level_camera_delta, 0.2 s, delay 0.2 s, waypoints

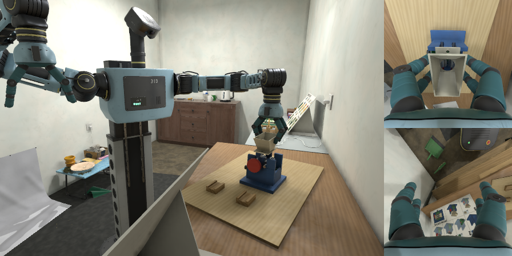R -380 60 556, 0 100 0, 79 0 61, 112, tips 19 -66 131, 19 66 131, -19 66 131, -19 -66 131. L 290 234 794, 0 100 0, 78 0 -63, 49, tips 18 32 131, 19 -33 131, -19 -34 131, -19 31 131. Base. Camera 416, 0 24 97, 100 0 0

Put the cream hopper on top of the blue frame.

R500500500500500500500 L500505500500500499486t500485497i500525494m500524494r500477494 B501500500
